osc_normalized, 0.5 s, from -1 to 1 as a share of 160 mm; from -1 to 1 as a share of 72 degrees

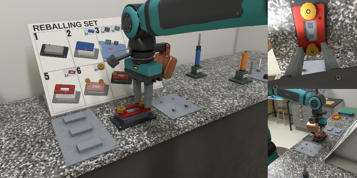R 605 200 955, 0 0 -100, 91 41 0, 36. Camera 81 338 1228, 90 -19 -40, -22 -97 -3

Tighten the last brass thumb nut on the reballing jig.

[-0.008, -0.009, 0.104, 0.000, 0.000, 0.000, 0.18]
